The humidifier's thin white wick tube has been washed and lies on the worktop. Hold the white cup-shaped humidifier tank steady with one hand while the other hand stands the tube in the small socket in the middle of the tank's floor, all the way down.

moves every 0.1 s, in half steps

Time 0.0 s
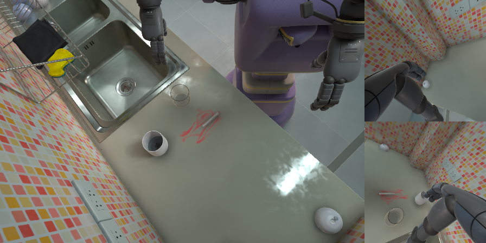C570 R466638359500600501492501400082t517489604i526592607m507592607e444643432 L560620310500600501507499600083t517511604i526408607m507408607e636593341

R502500502t500501500i500499500m500499500 L502500502
R509512494500494500500t500511501i500488500m500488500
R519532482500486500500
R529554470500478500500t500515501i500489500m500489500e502514498
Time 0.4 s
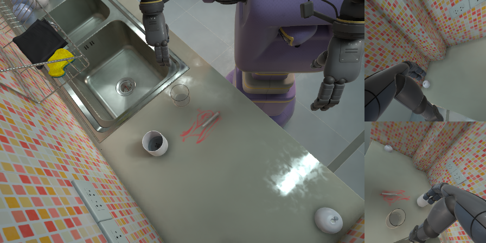C570 R468642356500600501499501400067t517499605i526582607m507582607e444644432 L560620310500600501507499600083t517511604i526408607m507408607e636593341

R537568460500472500500t500513500i500489500m500489500e500512492
R542576455498468500500t500513500i500488500m500488500e500510490
R543580452498466500500t500513500i500488500m500488500e498504482
R545582450498464500500t500511500i500488500m500488500
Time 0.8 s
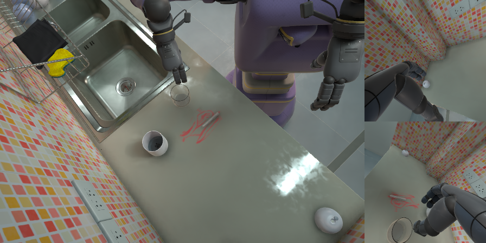C570 R477659346500600501523501403039t517514606i526569607m507569607e444646430 L560620310500600501507499600083t517511604i526408607m507408607e636593341

R545582450500464500500t500504500i500497500m500499500
R545584450500464500500t501515497i500489497m500495499
R547584450498464500500t500499500i500498500m500499500
R545582450498468500500t501511498i500488497m500493499
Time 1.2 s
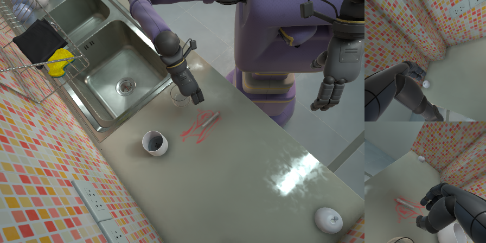C570 R486677335500600501548501413025t517522605i526562606m507562606e442642421 L560620310500600501507499600083t517511604i526408607m507408607e636593341

R545582450498470498500t500498501i500499500m500500501
R541576453500474498500t501512497i500491497m500496499e499462423
R537568460500482500500t499494501i500502501m500502501e506458421 Le498498500
R530554467498488500500i500502501m500502501e508460431
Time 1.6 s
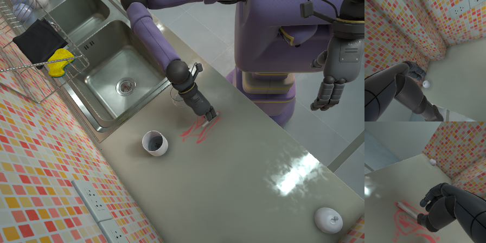C570 R494693325500600501563501422018t517525604i526559606m507559606e442633405 L560620310500600501507499600083t517511604i526408607m507408607e636592341

R521542473498492500500e511470445
R516528487500494500500e509484463
R507512496e505496485
Re502500498
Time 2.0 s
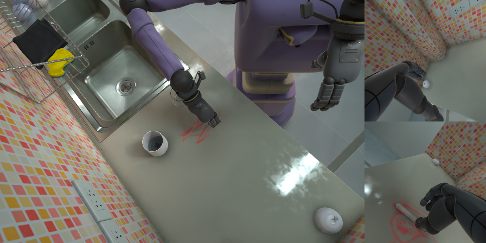C570 R497698322500600500565500424026t516519605i526561607m507561607e443630397 L560620310500600501507499600083t517511604i526408607m507408607e636593341

R502498502
hold
R500512502
R498532502e503492487 Le498500500
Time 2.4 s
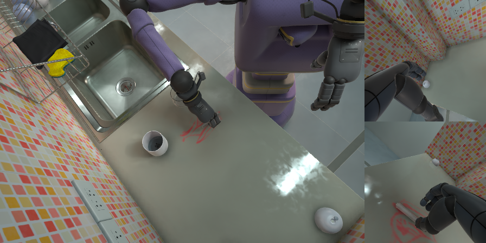C570 R497699322500600500565500424026t516519606i526561607m507561607e444630396 L560620310500600501507499600083t517511604i526408607m507408607e636593341

R499544504e506490480
R498546502e506492478
R500542502e507494476
R500532502e508490480
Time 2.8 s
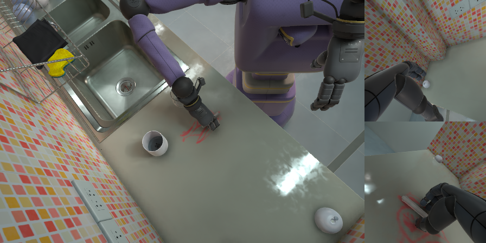C570 R496708322500600500565500424027t516519606i526561607m507561607e445628392 L560620310500600501507499600083t517511604i526408607m507408607e636592341

R500518502
R501514504i500501500
Rt500501500m500501500
Rt501502500
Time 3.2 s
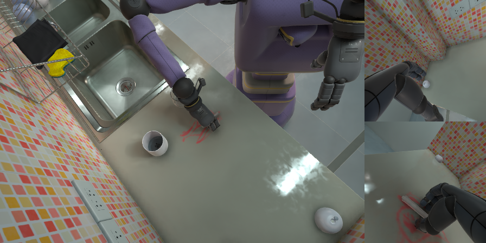C570 R497709322500600500565500424027t516517605i526560606m507560606e446627390 L560620310500600501507499600083t517511604i526408607m507408607e636593341

Rt501503500i500499500m500499500
Rt500506500i500496500m500496500
hold
Ri500495500m500495500
